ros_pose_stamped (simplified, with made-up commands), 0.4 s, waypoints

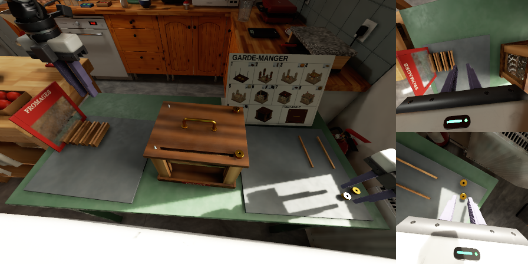R 324 -473 54, 0 1 -100, -94 -35 -1, 36. L 506 411 237, 0 0 -100, -1 -100 0, 27. Base. Head 6 53. Camera 144 7 545, 60 6 -80, 10 -99 0
right_pose: {position: {x: 0.3240, y: -0.4728, z: 0.0536}, orientation: {x: -0.822, y: 0.570, z: 0.001, w: 0.005}}
right_gripper: {position: 0.0356}
left_pose: {position: {x: 0.5063, y: 0.4112, z: 0.2372}, orientation: {x: 1.000, y: -0.004, z: 0.002, w: 0.002}}
left_gripper: {position: 0.0271}
base: {forward: 0.0000, left: 0.0000, turn_left: 0.000}
head: {pan: 0.100, tilt: 0.919}

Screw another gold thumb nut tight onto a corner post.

right_pose: {position: {x: 0.3216, y: -0.4792, z: 0.0182}, orientation: {x: -0.829, y: 0.560, z: -0.001, w: 0.006}}
head: {pan: 0.099, tilt: 0.919}
